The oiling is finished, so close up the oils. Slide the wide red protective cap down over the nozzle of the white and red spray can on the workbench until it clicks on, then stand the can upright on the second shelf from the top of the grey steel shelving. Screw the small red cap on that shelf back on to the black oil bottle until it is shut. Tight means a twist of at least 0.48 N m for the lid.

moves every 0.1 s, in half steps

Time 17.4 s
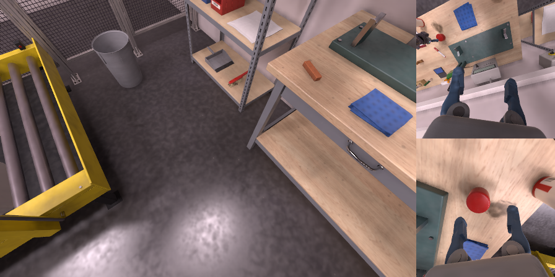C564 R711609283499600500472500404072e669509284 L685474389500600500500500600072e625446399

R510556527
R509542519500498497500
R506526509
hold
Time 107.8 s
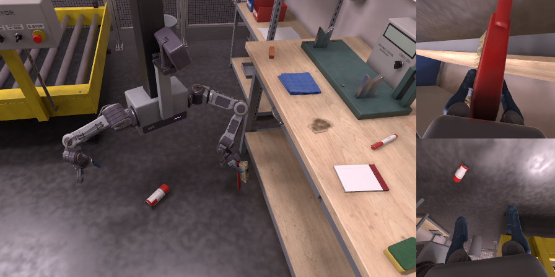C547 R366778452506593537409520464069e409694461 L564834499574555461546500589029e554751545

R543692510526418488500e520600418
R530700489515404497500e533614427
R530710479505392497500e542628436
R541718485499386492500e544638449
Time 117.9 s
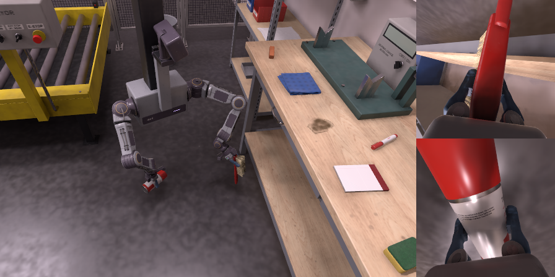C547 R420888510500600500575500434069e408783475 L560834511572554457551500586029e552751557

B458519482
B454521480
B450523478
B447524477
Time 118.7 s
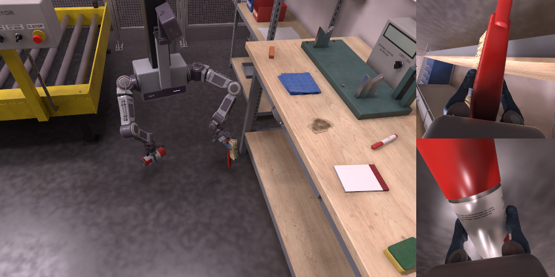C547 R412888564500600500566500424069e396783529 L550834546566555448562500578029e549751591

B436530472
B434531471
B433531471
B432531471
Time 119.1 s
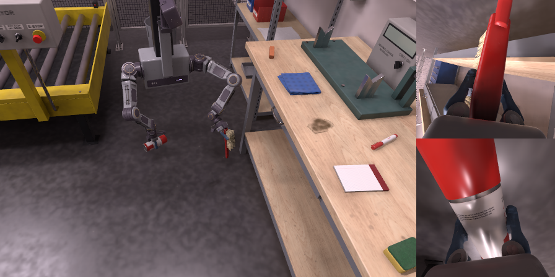C547 R411888598500600500559500419069e391783564 L547834568561555442569500573029e550751612

B432532471
B433532471
B434531471
B434530471
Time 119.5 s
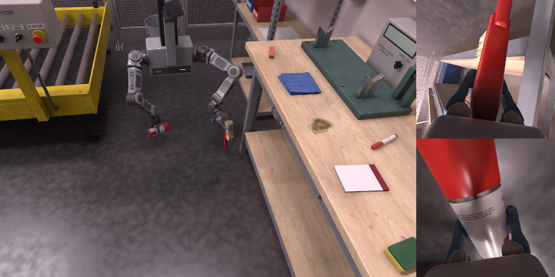C547 R413888633500600500551500414069e391783600 L546834591556555437575500566029e553751634

B435530472
B437529473
B439528474
B441527474
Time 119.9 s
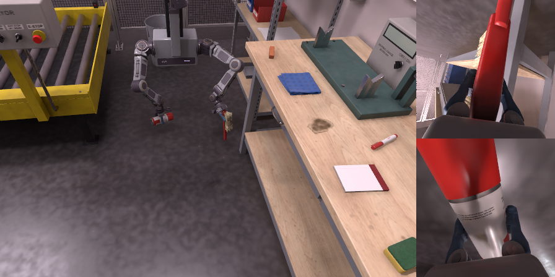C547 R418888664500600500544500410069e392783634 L547834612550555433580500560029e557751655

B444526476
B447524477
B451523479
B454521480
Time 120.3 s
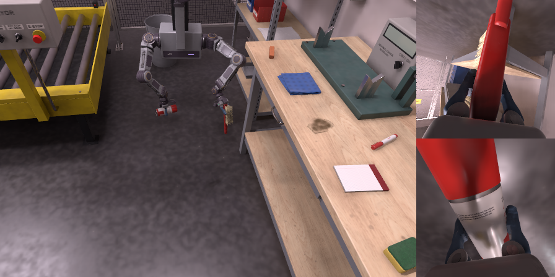C547 R423888690500600500538500408069e396783662 L549834629546555430584500554029e562751672

B458519482
B462517483
B466515485
B471513487
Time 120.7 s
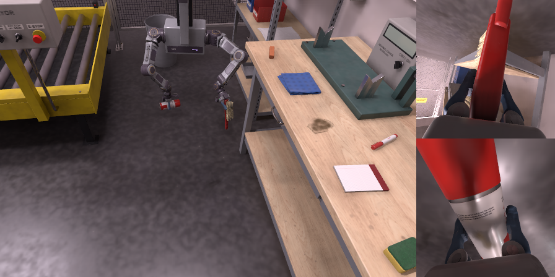C547 R429888708500600500533500406069e400783683 L550834641542555427587500550029e566751684

B476511490
B480509492
R499498494 B485507494
B490504496
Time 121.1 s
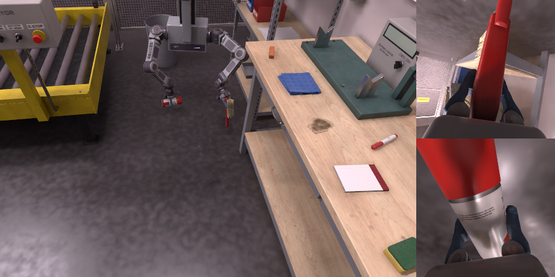C547 R432888717500600500531500405069e403783694 L552834647540555427588500548029e569751690

hold
hold
hold
hold
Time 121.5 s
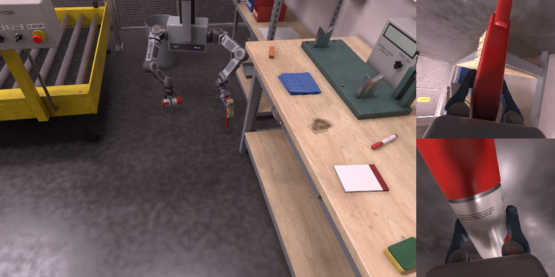C547 R431888716500600500531500405069e403783695 L551834646540554426588500548029e569751691

hold
hold
hold
hold
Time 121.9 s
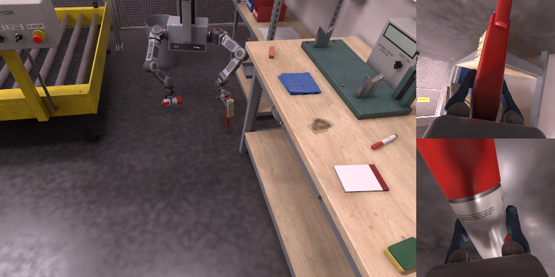C547 R431888717500600500531500405069e403783695 L552834647540555427588500548029e569751691

hold
hold
hold
R494498499500504500500
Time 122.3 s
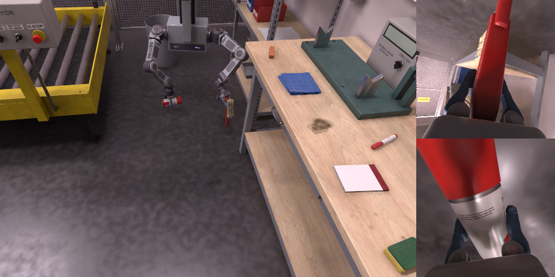C547 R431888717500600500531500405069e403783695 L552834647540555427588500548029e569751691

R487498496498510498500
R475496492499518496500
R467496490499524494500
R463496489499526494500
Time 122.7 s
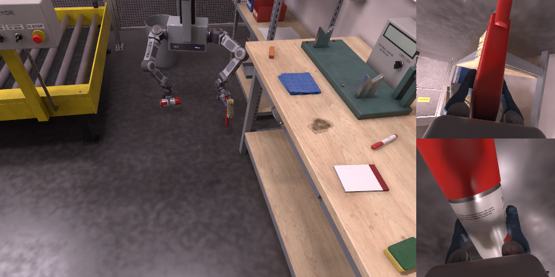C547 R427888716502600499521499402069e399782695 L552834647540555426588500548029e569751691

R466496488499528494500
R468496486497528493500
R470496485497528493500
R470496485497528493500
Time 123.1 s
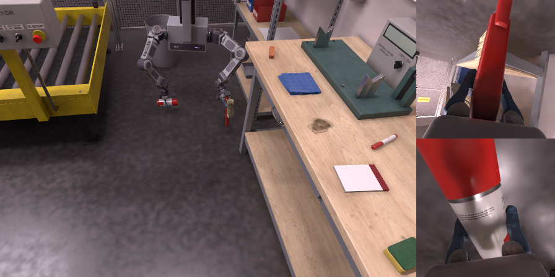C547 R422887713506600498505497400069e392780696 L552834647540555426588500548029e569751691

R471494483497528493500
R471494481499528494500e461490515
R473492481499528496500
R475492479497530495500
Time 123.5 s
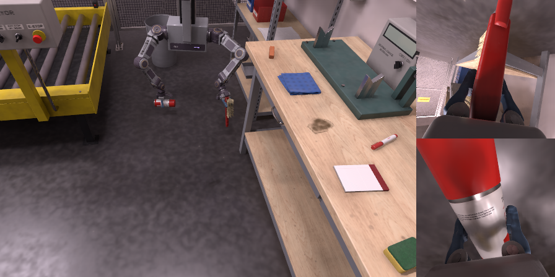C547 R417886710508600496488497401069e386778698 L552834647540555426588500548029e569751691

R477492480497530493500
R479492480497528493500
R479492478499528494500
R482490476499528494500
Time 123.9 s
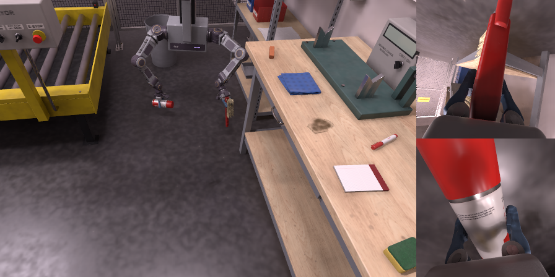C547 R414885707511599493472496404069e381777700 L552834647540555426588500548029e569751691

R484490473497528493500
R486490473497528493500
R487490471497528493500
R488488474497530493500
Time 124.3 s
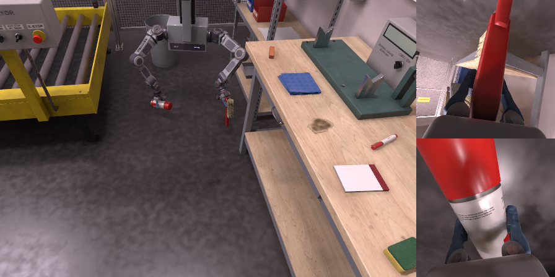C547 R411884703513599489456496410069e378775702 L552834647540555426588500548029e569751691

R489488472499528494500
R491488472499528496500e482492511
R493488470499528496500
R495488471497528493500
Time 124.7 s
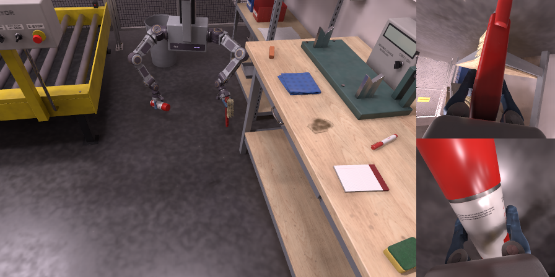C547 R410882698514598486441497419069e375773703 L552834647540555426588500548029e569751691

R497488471497528493500
R497486471497528493500
R497486471497528493500
R501484470497530493500
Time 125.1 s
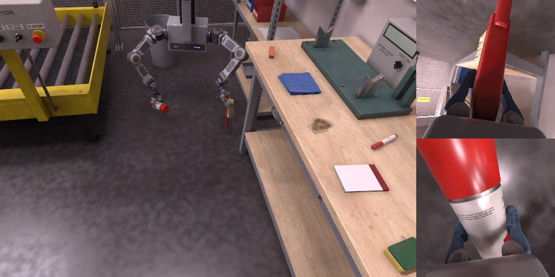C547 R410880693515597482429499430069e373772704 L552834647540555426588500548029e569751691

R501484470497528493500
R503484470495524493500
R504484468493520493500
R506482467489514494500
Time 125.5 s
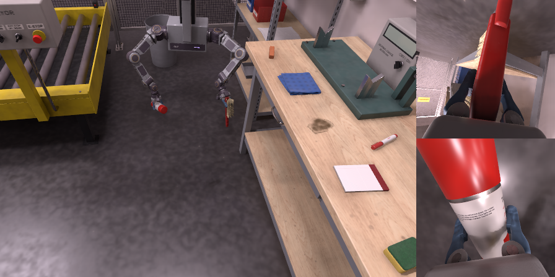C547 R410878688517596477420500440069e372771705 L552834647540555426588500548029e569751691

R506480465487512494500
R509476461487510494500
R509474459487510494500
R512470457485510491500e491494506
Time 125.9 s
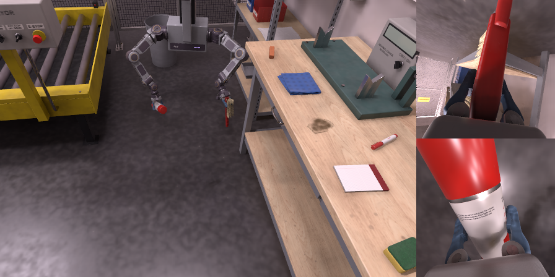C547 R412874682518593469416498445069e371770705 L552834647540555426588500548029e569751691

R514468454485510491500
R517464452485510493500
R517460448485508493500
R520458447485508493500
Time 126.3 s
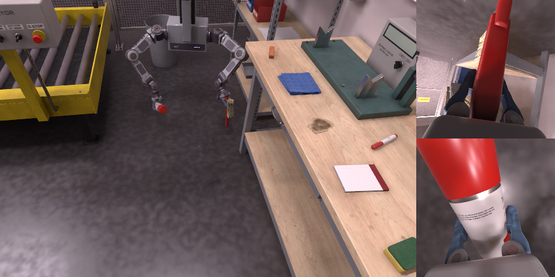C547 R414868674520589460413498450069e370768705 L552834647540555426588500548029e569751691

R520458445485510491500
R522458443487510492500
R523456441487510494500e501492492
R525454437487510494500
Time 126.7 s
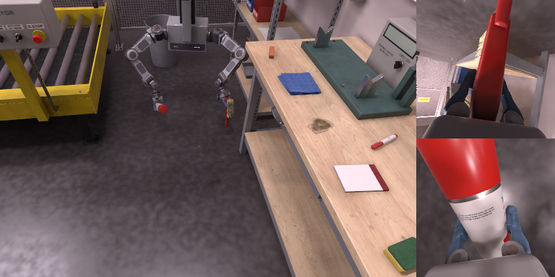C547 R418861664522585452410498456069e370766704 L552834647540555427588500548029e569751691

R525452437485510493500
R528450436485508493500
R529448436485508493500
R532446435485510491500
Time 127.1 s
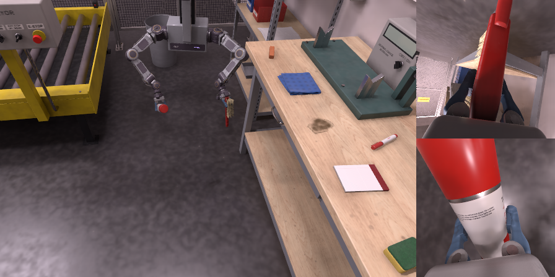C547 R423853654522580444408498460069e371764701 L552834647540555426588500548029e569751691

R534444433485510491500
R534444433485510491500
R534444433485510493500e516494480
R531448436487508494500
